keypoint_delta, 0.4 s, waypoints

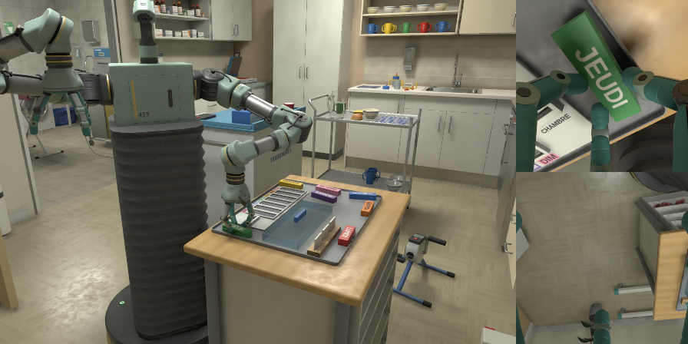R -489 193 967, 0 100 0, 93 0 37, 142, tips 0 -82 147, 71 41 147, -71 41 147. L -74 553 1129, -1 100 -2, -61 -2 -79, 32, tips 0 29 146, 17 -13 144, -18 -13 144. Base. Camera 584, 0 31 95, 100 0 0

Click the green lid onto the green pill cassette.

R500500500501500500501500500 L501500500483500480513501518t500508500i515494503m485494503 B500500500
